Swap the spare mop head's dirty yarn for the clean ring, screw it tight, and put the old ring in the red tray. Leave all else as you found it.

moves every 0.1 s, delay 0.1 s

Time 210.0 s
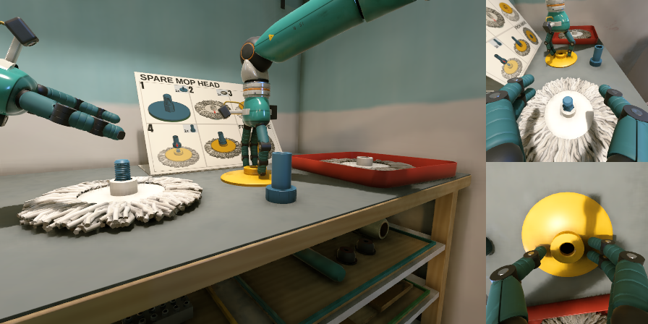C509 R507521382500600500476500597063t500459645i512540647m488539646e560447332 L451500336577538551552510415099t500559646i512442647m488442647e384500238

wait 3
Rt500505500i500495500m500495500
hold
Rt500505500i500495500
Rt500505500i500495500m500495500
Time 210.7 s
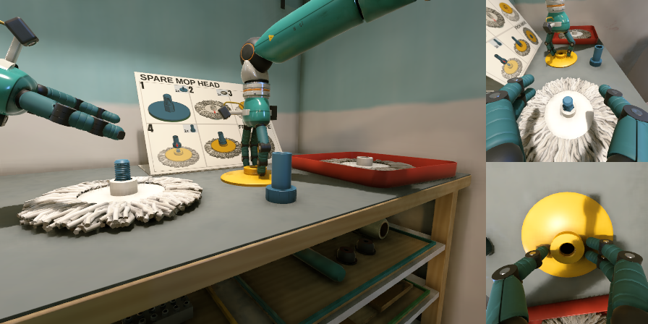C509 R507521382500600500476500597055t500464645i512535647m488535646e560447332 L451500337577538551552510415099t500559646i512442647m488442647e384500238

Rt500505500i500495500m500495500
Rt500505500i500495500m500495500
Rt500505500i500495500m500495500
Rt500501500i500499500m500499500
Rt500507498i500495499m500496499
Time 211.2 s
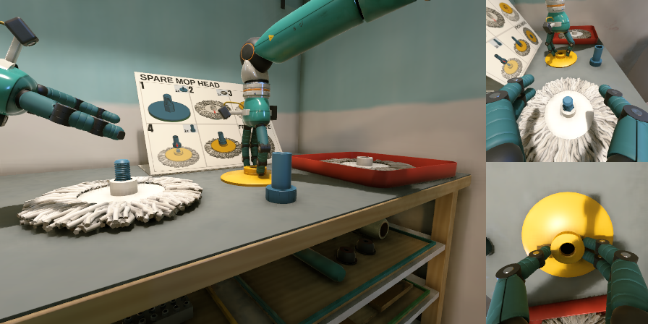C509 R507521382500600500476500597045t500469645i512531647m488531646e560447332 L451500337577538551552510415099t500559646i512442647m488442647e384500238

Rt500514497i500490498m500491498
Rt500519495i500486497m500486497
Rt500517495
Rt500518495i500485497m500485497
hold
Ri500485496
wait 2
R500497500
R500494500
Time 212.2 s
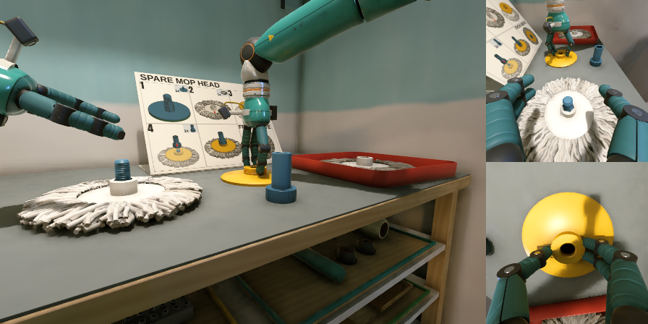C509 R507521382500600500476500597044t500470645i512530647m488530646e560447332 L451500337577538551552510415099t500559646i512442647m488442647e384500238

R500491500
R500488499
R499484500
R500482500
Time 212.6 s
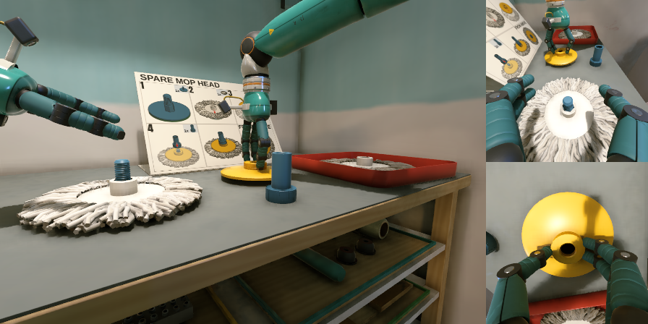C509 R507517382500600500476500597044t500470645i512530647m488530646e560445331 L451500337577538551552510415099t500559646i512442647m488442647e384500238

R500481500e502497499
R500481500
R500481500
R500481500
